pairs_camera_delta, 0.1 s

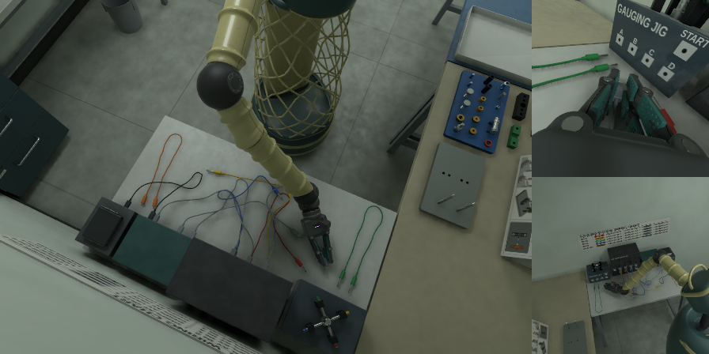R 201 277 1120, 28 96 4, -95 29 -12, 15. Base. Camera 1175, 2 -32 -95

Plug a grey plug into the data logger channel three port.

position x=+0 y=-7 z=-18 rotation rx=+0.1 ry=+0.0 rz=+0.0 grip=-8 | base forward=+0 left=+0 turn_left=+0.0
